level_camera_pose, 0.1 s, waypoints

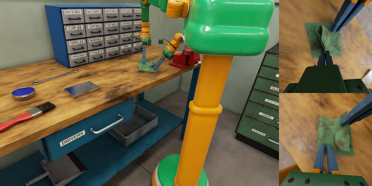R 118 393 1068, -55 83 1, 2 0 100, 8. L 43 364 1123, -1 94 -33, 3 -33 -94, 3. Camera 1293, 2 48 88, 100 -4 0
R529598517445583501502500600008 L511591531499594467503467406003

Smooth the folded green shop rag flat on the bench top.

R530599517445583501502499600010 L511591531499594467503467406000
